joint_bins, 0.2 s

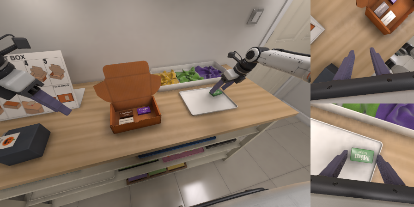R joints 92 59 -104 57 102 -61 -14, 606 -516 891, 33 6 -94, 17 -98 0, 83. L joints 117 58 -107 102 108 -78 9, 484 252 1025, 14 -22 -97, -56 -82 10, 44. Torso joints 354. Base. Camera 150 -18 1326, 69 -15 -71, -22 -98 0

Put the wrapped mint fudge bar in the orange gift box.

123 127 128 127 128 132 128 165 128 128 128 128 128 128 128 88 128 128 128 128
